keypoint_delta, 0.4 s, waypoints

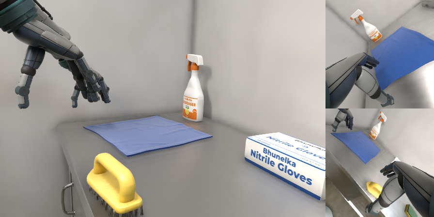R -185 85 462, 0 100 0, 76 0 66, 93, tips 15 -10 122, 21 103 119, 4 105 123, -13 105 119, -28 101 98. L -226 165 829, 0 100 0, -76 0 -66, 93, tips 15 10 122, 21 -103 119, 4 -105 123, -13 -106 119, -28 -102 98. Camera 276, 1 21 98, 100 -3 0

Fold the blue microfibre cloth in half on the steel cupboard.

R499520500 L500519500500500500500500500
